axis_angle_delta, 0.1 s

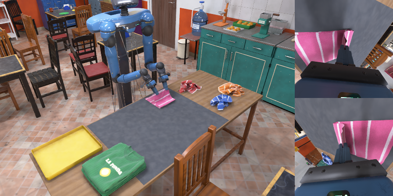R 500 -44 895, 57 17 -80, -82 0 -58, 2. L 500 72 895, 57 -17 -81, 82 0 57, 2. Base. Camera 1760 -1156 1981, -65 52 -56, 64 77 -3

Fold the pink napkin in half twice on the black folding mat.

right position: -1.8 0.0 -0.9; rotation: 0.02 -1.00 0.00 4.6; gripper: 0.0
left position: -1.8 -0.1 -0.9; rotation: 0.03 -1.00 0.00 4.6; gripper: 0.0
base: 0.0 0.0 0.0
